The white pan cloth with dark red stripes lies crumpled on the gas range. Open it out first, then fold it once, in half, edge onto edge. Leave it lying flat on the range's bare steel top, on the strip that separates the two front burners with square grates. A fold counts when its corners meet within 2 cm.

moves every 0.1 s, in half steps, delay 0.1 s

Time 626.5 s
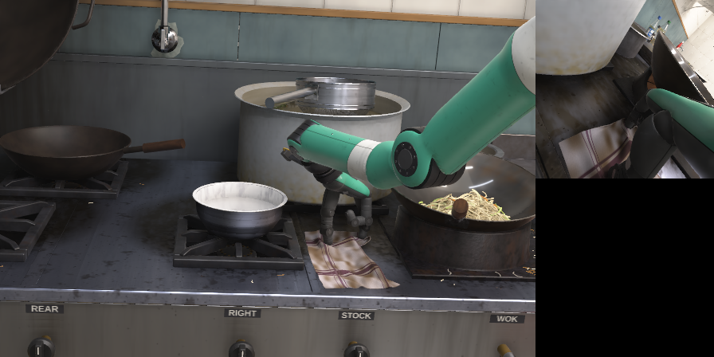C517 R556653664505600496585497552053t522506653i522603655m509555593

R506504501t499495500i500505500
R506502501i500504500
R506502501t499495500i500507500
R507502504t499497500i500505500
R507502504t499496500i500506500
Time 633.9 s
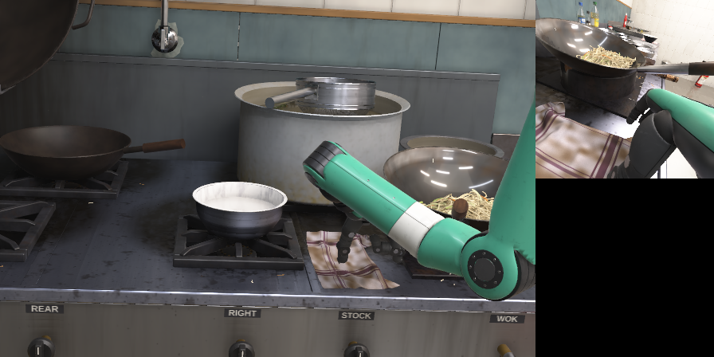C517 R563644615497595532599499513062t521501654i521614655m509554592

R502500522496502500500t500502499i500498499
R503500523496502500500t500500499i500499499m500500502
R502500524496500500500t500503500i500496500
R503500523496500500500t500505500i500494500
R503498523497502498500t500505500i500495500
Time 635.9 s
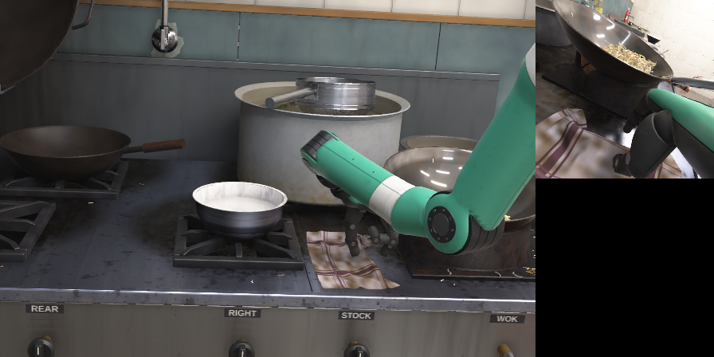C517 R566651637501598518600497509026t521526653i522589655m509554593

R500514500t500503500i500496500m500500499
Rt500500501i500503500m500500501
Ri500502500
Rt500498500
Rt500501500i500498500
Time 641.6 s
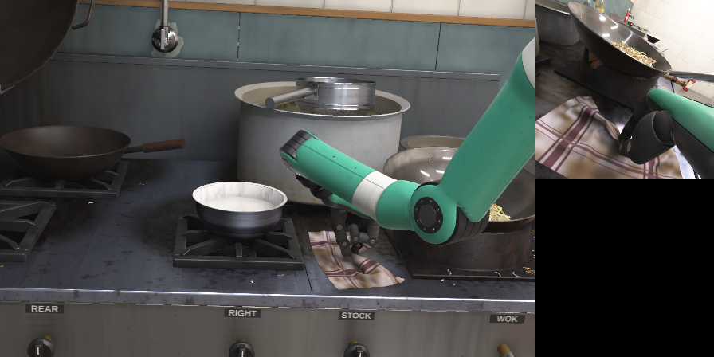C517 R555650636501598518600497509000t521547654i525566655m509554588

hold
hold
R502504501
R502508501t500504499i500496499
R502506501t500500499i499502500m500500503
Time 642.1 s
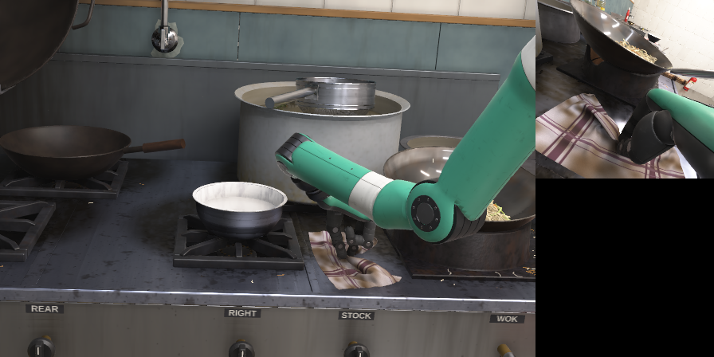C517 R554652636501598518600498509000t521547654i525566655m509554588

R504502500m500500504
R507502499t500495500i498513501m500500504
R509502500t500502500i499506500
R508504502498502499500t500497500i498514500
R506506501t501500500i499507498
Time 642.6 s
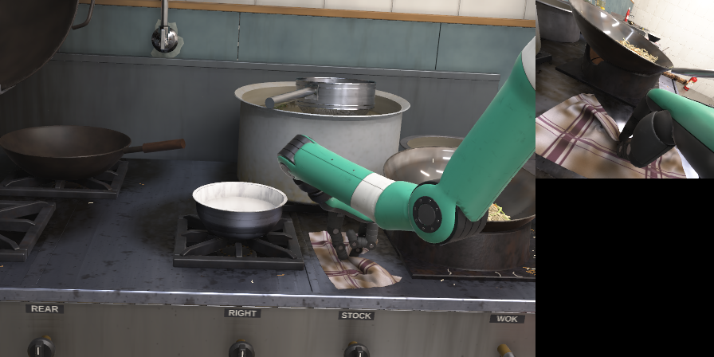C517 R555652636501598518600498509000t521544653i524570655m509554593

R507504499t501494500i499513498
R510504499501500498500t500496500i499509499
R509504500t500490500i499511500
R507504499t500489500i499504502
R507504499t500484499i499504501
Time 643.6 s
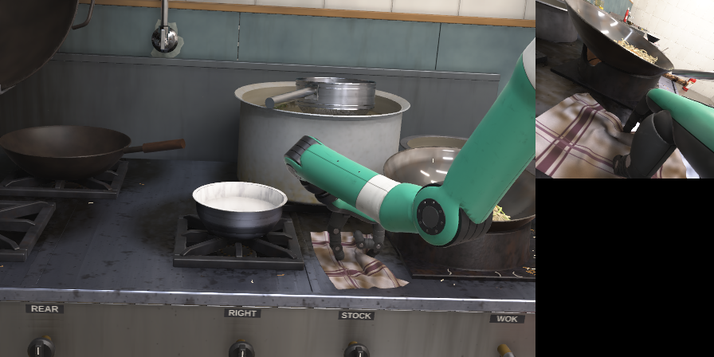C517 R559653637501598518600498509030t521521652i522589654m509554593

R506502501t499493500i499507500
R506504501t500494500i500508500
R506502501t500495501i500508500
R507502499500498500500t500495501i500508500
R507504499i500506500
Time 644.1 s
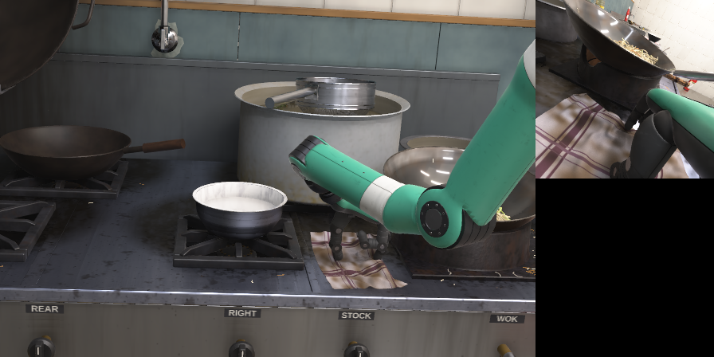C517 R561653637501598517600498509046t521511652i521600654m509554593

R506504501500500500500t500495500
R509504500500500500500
Rt500498500i500499500
R504502500t500501500i500499500
Rt500505501i500496501
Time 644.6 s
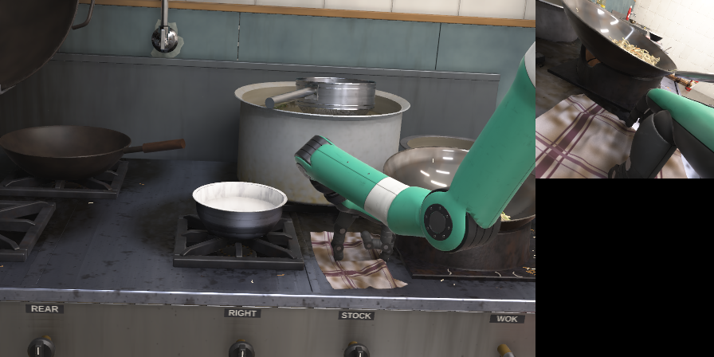C517 R562653637499598518599499510054t522505653i521605654m509554593

Rt500510500i500493500m500500497
Rt501514501i501490500m500499496
Rt500513500i501491499m500500496
R501504498t500510500m500500496
Rm500500496
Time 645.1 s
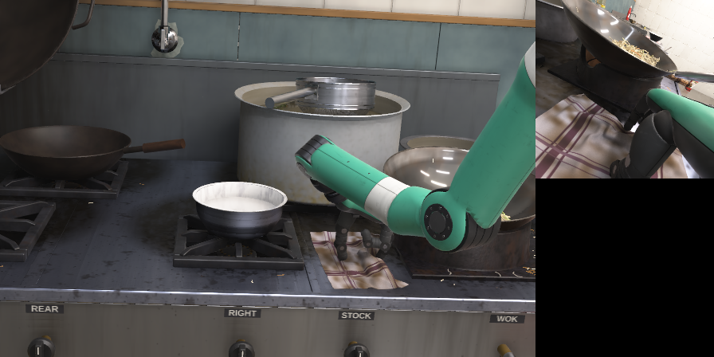C517 R562653637499598518599499510039t522515653i522594654m509554589

Rm500500496
hold
Rt499503500i499500501m500501500
Rt499502500m500500502
R504504500t499500500i499503500m500500503
R507504499t500501500m500500505
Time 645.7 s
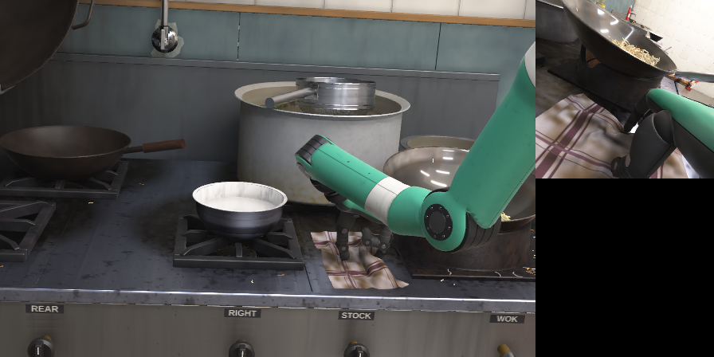C517 R562653637499598518599499510035t522519653i522593655m509554585

R507504499t500495500i500509500m500500506
R507504499t500490500i500513500m500500505
R505502498t499487500i500513500
Rt499487500
R500500500t499490499
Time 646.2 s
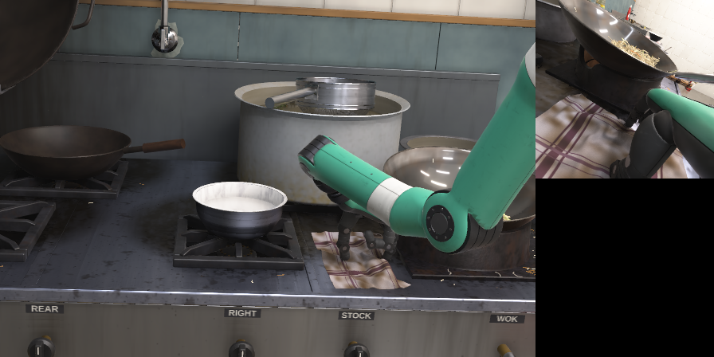C517 R564653637499598518600499510050t522510653i521607655m509554592

R500498500
Rt500498499
R498494499t500503500
R494480494t500505501i500496500
R491466488500498500500i500498500
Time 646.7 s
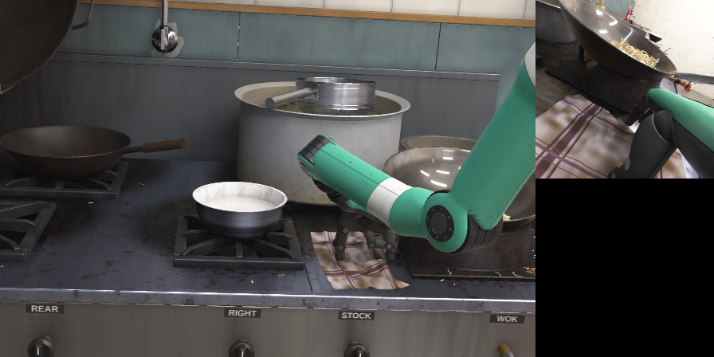C517 R564652637500598518599498510060t521502652i521610654m509554593

R488466480502492501500t500504500i500497500
R490474474503488502500t501510500i501492500m500500498
R492482470503488502500t500503500i500497500m500500501
R490484469503486502500t500503500i500496500m500500501
R490484469503484502500t500510500i500490500m500500498
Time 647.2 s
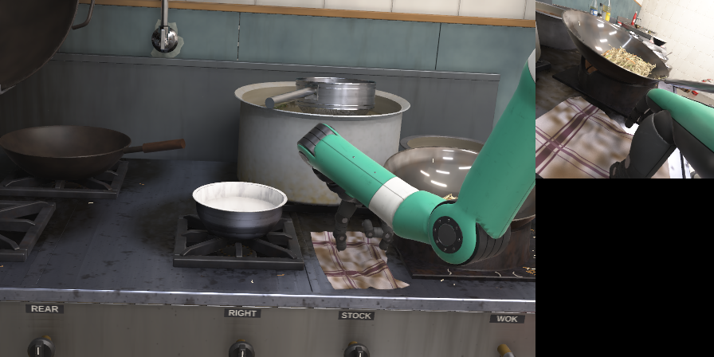C517 R561644631497598520598499518046t521511653i522602654m509554592

R491484467503484502500t500504500i500497500m500501500
R491484467503486502500t500499500m500500501
R492484470503486502500t500499500
R494490483t500501500
R498498495500498500500
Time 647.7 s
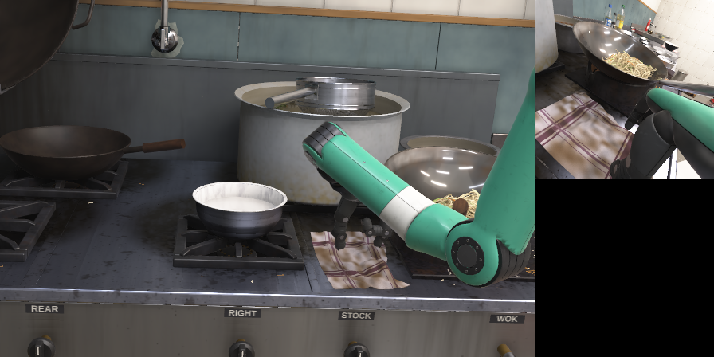C517 R558640622492597523595500532042t521514653i522599654m509554593

hold
hold
R505500503495486497500i500501500
R511502504487472495500t500499500i500502500
R514502503485468494500
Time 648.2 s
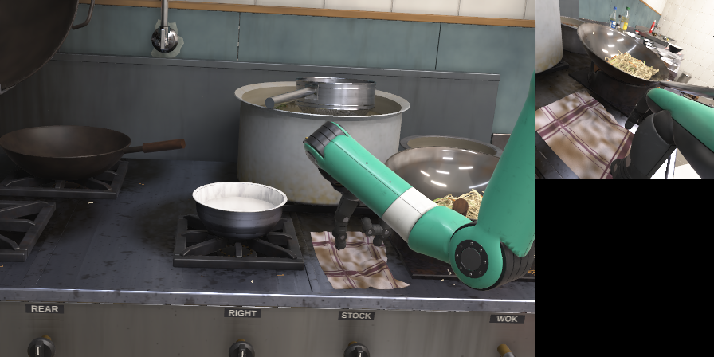C517 R558640622492597521593500537040t521516653i522599654m509554593

R511502504488468493500t500498500i500502500
R511502504489468491500
R513502505490468490500t500498500
R511502504490466490500i500501500
R511504501490466490500t500498500i500502500
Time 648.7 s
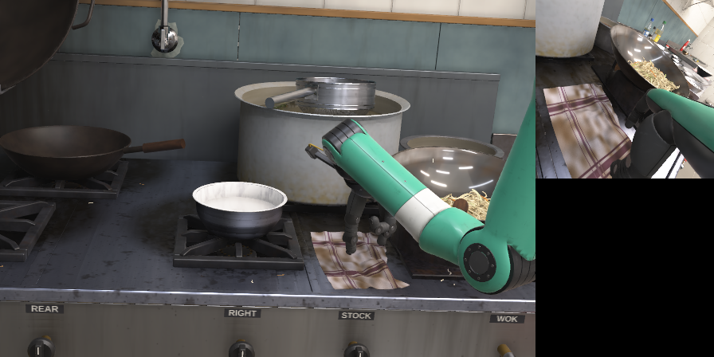C517 R562640622496600506577499564043t521514653i521602654m509554593

R511504501490468490500
R511502504491468488500t500498500i500502500
R511502504493468487500
R511502501493468487500t500498500i500502500
R509502500493468487500i500501500
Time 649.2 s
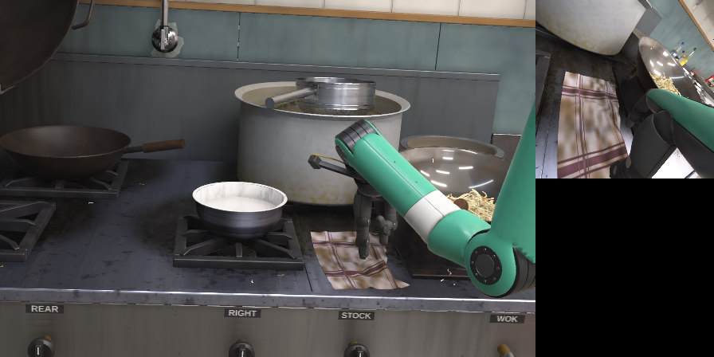C517 R565641623507600497552499585047t521512653i521604654m509554593

R508504502494468485500t500498500i500502500
R511504501496468486500i500501500
R512504500496468486500t500498500i500502500
R512502500497468485500
R509502500499468486500t500498500
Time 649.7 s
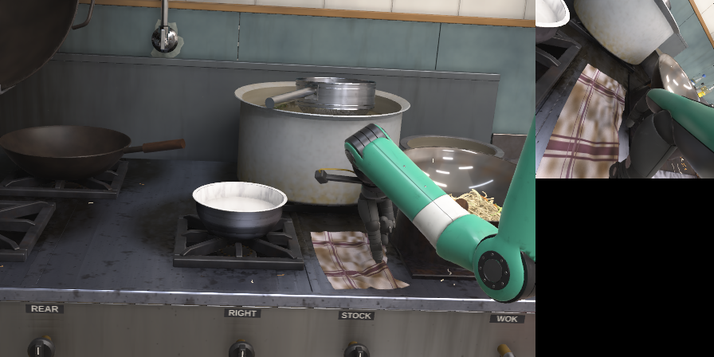C517 R569642623522597495523499597050t521510653i521606654m509554593

R509504500499468486500i500501500
R510506499501468487500t500498500i500502500
R510504499502468485500
R513504498502468485500
R510512499502472488500
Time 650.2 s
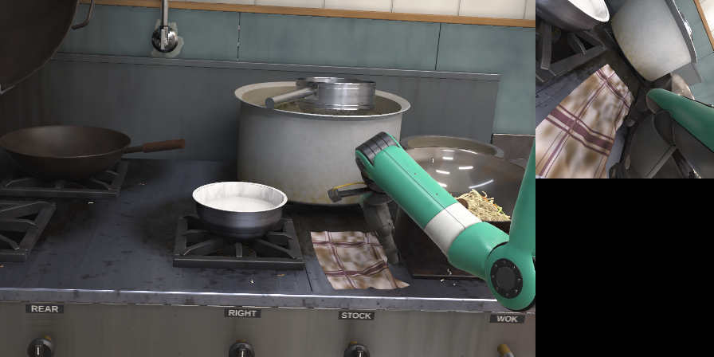C517 R572643623537593504491499600054t521508653i521608654m509554593

R508522498502480492500
R503534499502488497500
R500544500
R500536500
R501522498500502500500t500497500i500503500
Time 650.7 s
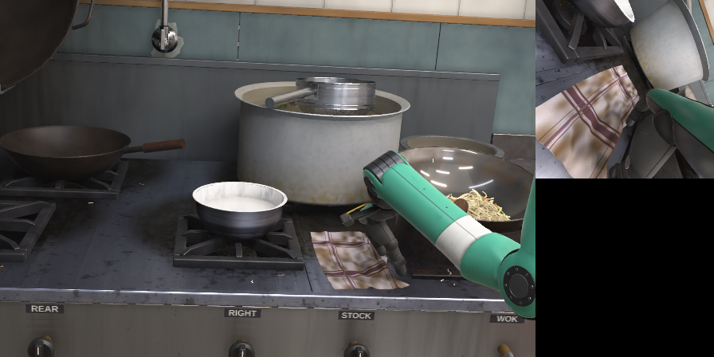C517 R574650624542590512474499597054t521507653i521609654m509554593

R505510498500506500500
R508504498500510500500
R511504497500512500500t501494500i500503500
R512502495500512500500t502495500i500502500
R512502495500512500500t502491499i500505500
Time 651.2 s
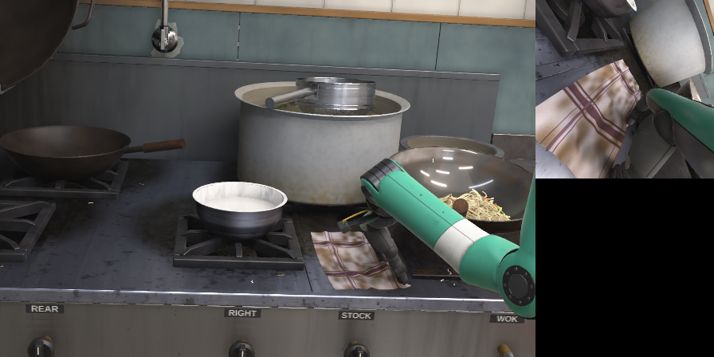C517 R576653623543590509481499598058t520505653i521612654m509554593

R511502497500512500500t502493499i500504500
R508502498t502494500i500504500
hold
hold
Rt501501500i501499500
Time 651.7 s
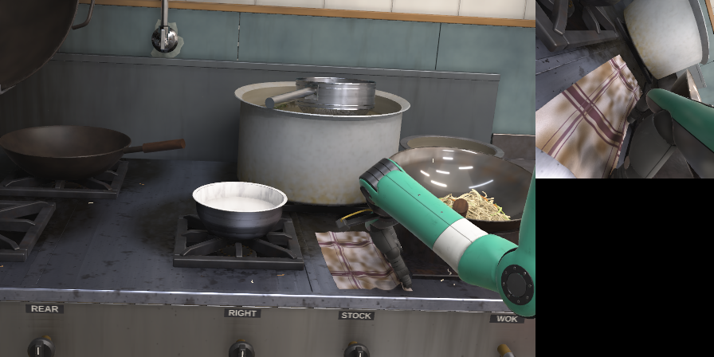C517 R578653622543590506488499599071t521495653i521618654m509554593

Rt501507501i501494501m500500498
Rt501513502i501488502m500499496
Rt501515501i501486501
Rt501509501i501492501m500500496
R501502498t501504500i500498500m500500496
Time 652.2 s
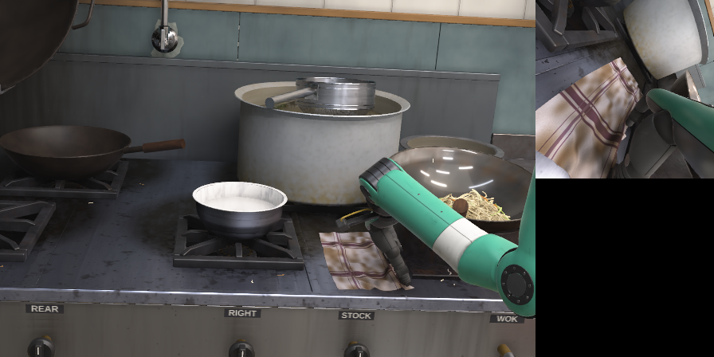C517 R578653622543590506488499599053t521506654i522607656m509553589

R501502498m500500496
R500500500t501499499i500502499m500500496
Rt501498499i500503499
R500498500i500502499m500501499
R500494500t500500499i500499500m500501502
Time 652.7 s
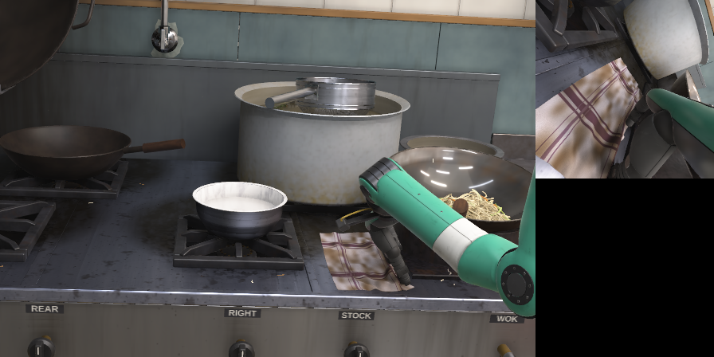C517 R578653622543590506488500599055t521507653i521609655m509554584

R494476499t500501500m500500504
R481460501501502503500m500500504
R457460508500506509500t500498500i500503499m500500507
R433466517500510516500t500497500i500504499
R418470523500514521500t500492500i500509500
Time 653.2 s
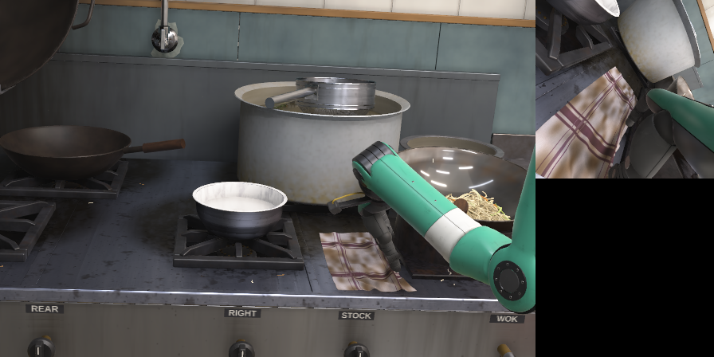C517 R571645623539592505491499600055t521506653i522609655m509554591

R410472525500516525500t500493500i500508500
R407474526501516526500
R414474522502514524500
R449484513503508515500
R485496503
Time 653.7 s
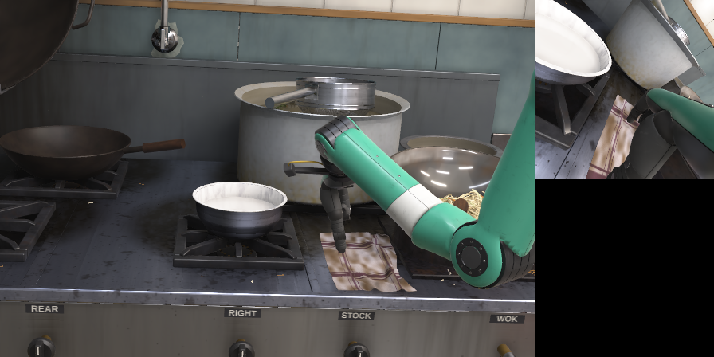C517 R546638630519598502506497600067t521499653i521618654m509554593

R500500500499500502500
hold
hold
R499508506499496502500t500498500i500502500
R498516512500492504500
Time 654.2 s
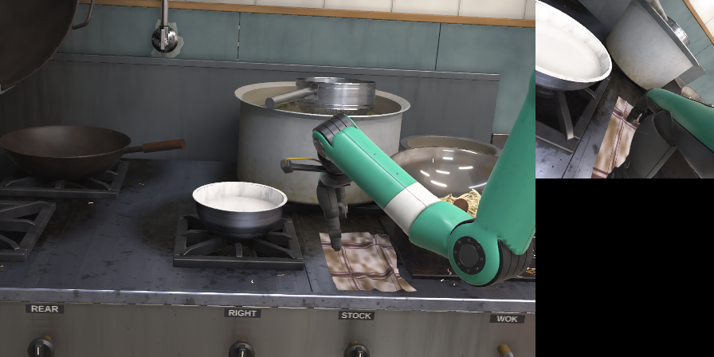C517 R545638630517598502506497600067t521499653i521618654m509554593

R498518515500492504500t500495500i500505500
R498518515498492503500t500498500i500501500
R497518517498492503500t500495500i500504500
R498520515498492503500t500498500i500502500
R498520512498494503500t500495499i500504499
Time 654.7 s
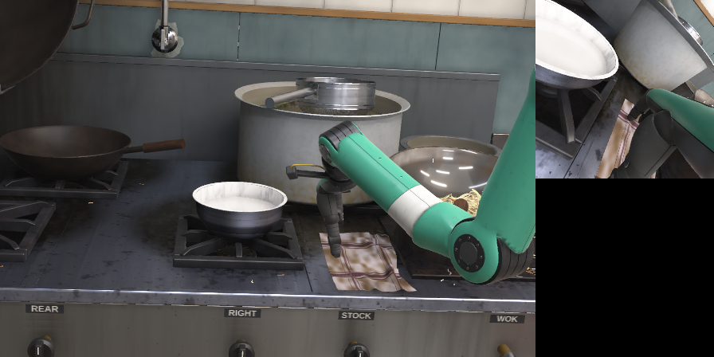C517 R545644634514599501498499600077t521492653i521624654m509554593

R499524511500494504500
R499532506501496503500
R499536502t500499500i500501500
R500528500
R498518499
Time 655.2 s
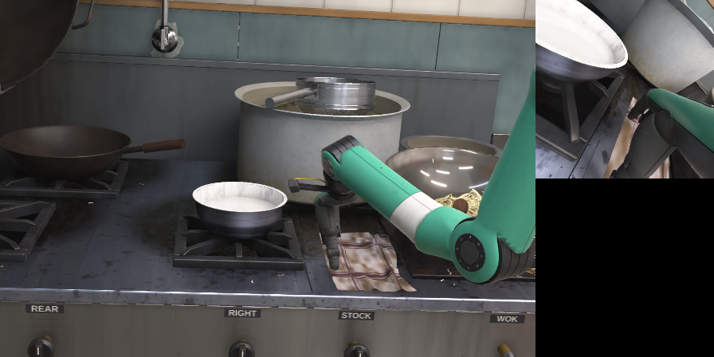C517 R544652636512599501495500600082t521489652i521627653m509554593

R488508500
R480502498500498500500
R476502498
R474502497500498500500t501501500
R474502497i501500500
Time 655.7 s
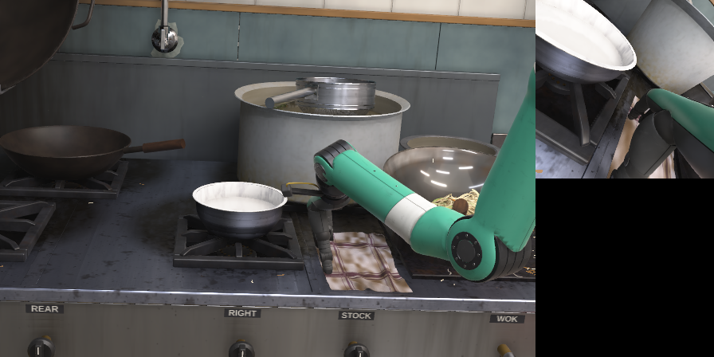C517 R540653636512599501493500600082t520488652i521627654m509554593

R476500498500498500500t502501500
R479500497
R482498499
R484498500
R487498499
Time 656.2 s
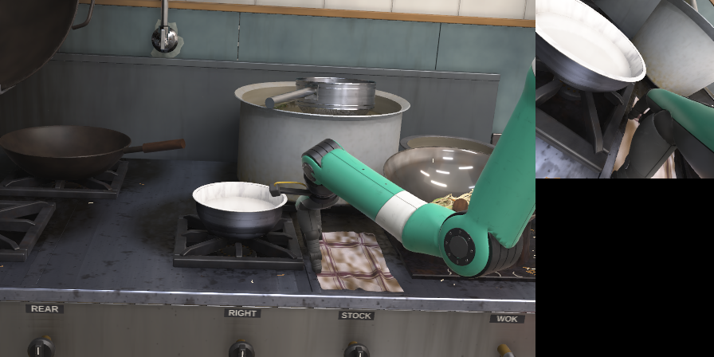C517 R534653636513599501492500600082t521489652i522627653m509554593

R494498499i500499500
hold
R500498500t501501500
R500492500t502504500
R506476501t500501501i500501500
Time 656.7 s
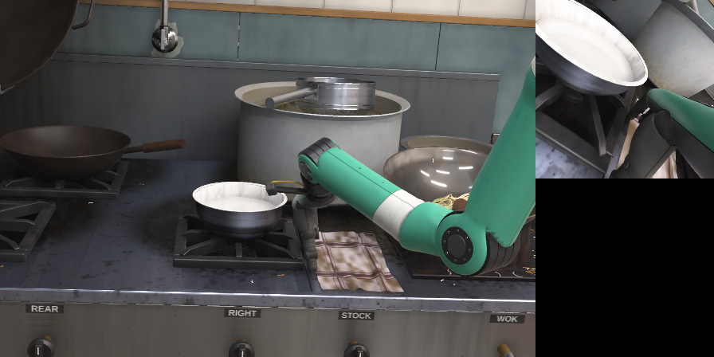C517 R533653635512599501492500600080t522490652i522626653m509554593

R515462502500502500500t499501501i500498501
R517464503499506502500t498499501i500498501
R514474503501512503500t499502500i500496501
R511482504502516501500t500505501i500493502m500500499
R510486506500518500500t500502500i500497500m500500501
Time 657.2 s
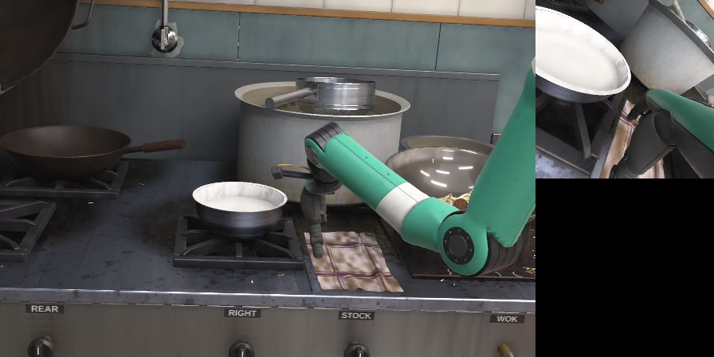C517 R536645636511599501499499600078t521491653i522623655m509554593

R510488506500520500500t500503500i500498500
R513490505502520501500i500499499m500500501
R511488504502518501500i500502498
R510488506503520499500t500502499
R510488506503520499500t500504500
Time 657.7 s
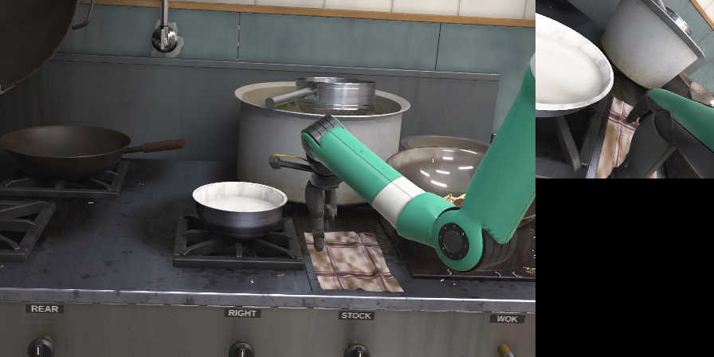C517 R540641638510600500518498598070t521496653i522617656m509554593

R511488504502518501500t500505500i500498499
R511488504500518500500t500505500i500494500
R509488505500518500500t500504500i500494500
R505492503500512500500m500500499
Rt500510501i500489501m500500497
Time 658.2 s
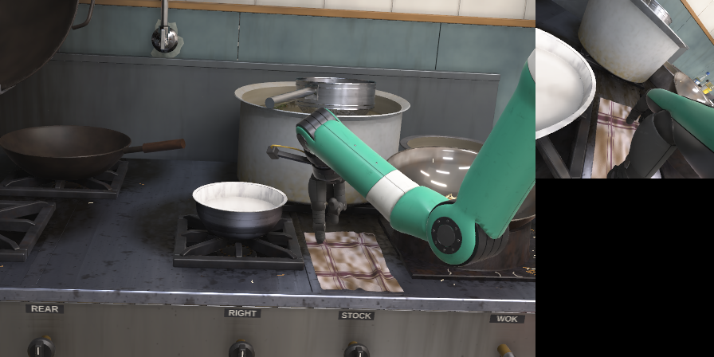C517 R542638639509600500535497594061t522503653i522613654m509554593

Rt500501500i500497500m500500499
Ri499502500m500500501
R502502501t499498499i499503499
R507504508501506498500i500497500
R511506518499512497500t500507500i501490500m500500498
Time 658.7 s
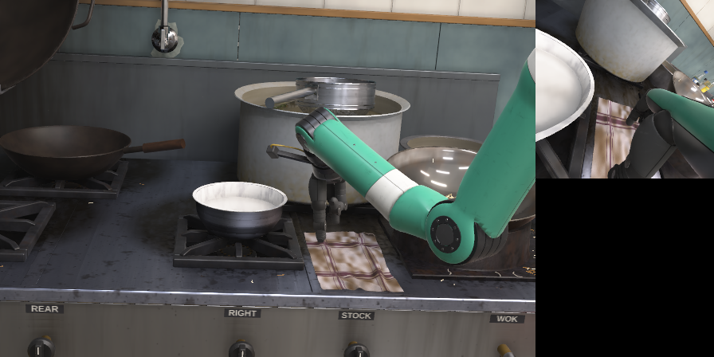C517 R543638639509600500536497593057t521505653i521610654m509554593

R511506522499514497500t500504500i500497500m499500500
R512508523499516497500t500507500i500494500m500500499
R513508521498516496500t500501500i499500500m500500501
R513508521498516496500t500502500i500497500
R512508523499514497500t500510500i501489500m500500498
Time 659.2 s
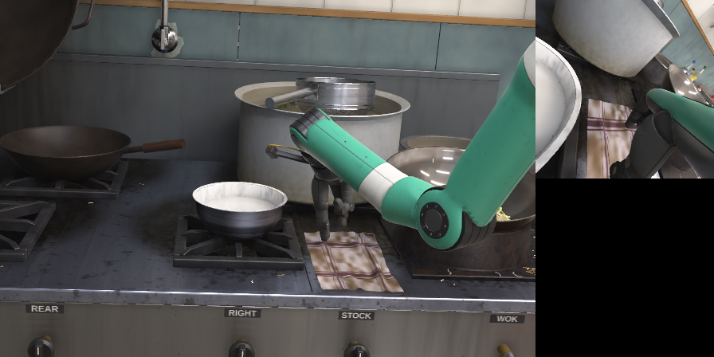C517 R546641645512599496549497587046t521512653i521602655m508554592

R512506523499514497500t500505500i500496500m500500501
R513508521498516496500t500504500m500500501
R512506523498516496500t500503500i500496500m500500501
R512506523499514497500t500501500i500499500
R512508520499514497500t500502500i500497500
